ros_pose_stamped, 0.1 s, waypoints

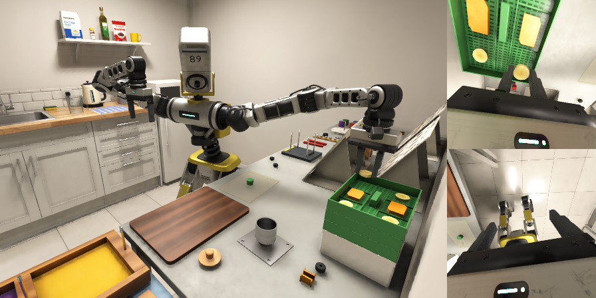R 281 -111 262, 0 0 -100, 0 -100 0, 110. L 177 718 193, 0 0 -100, -19 -98 0, 31. Base. Camera 915 715 486, -78 -51 -35, -55 84 0
right_pose: {position: {x: 0.2810, y: -0.1109, z: 0.2617}, orientation: {x: -1.000, y: 0.000, z: 0.000, w: 0.000}}
right_gripper: {position: 0.1100}
left_pose: {position: {x: 0.1773, y: 0.7180, z: 0.1931}, orientation: {x: 0.996, y: -0.093, z: 0.000, w: 0.000}}
left_gripper: {position: 0.0315}
base: {forward: 0.0000, left: 0.0000, turn_left: 0.000}

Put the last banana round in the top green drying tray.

right_pose: {position: {x: 0.2810, y: -0.1109, z: 0.2616}, orientation: {x: -1.000, y: 0.000, z: 0.000, w: 0.000}}
left_pose: {position: {x: 0.1773, y: 0.7200, z: 0.1796}, orientation: {x: 0.995, y: -0.097, z: 0.001, w: -0.002}}
left_gripper: {position: 0.0257}
base: {forward: 0.0002, left: 0.0000, turn_left: 0.000}
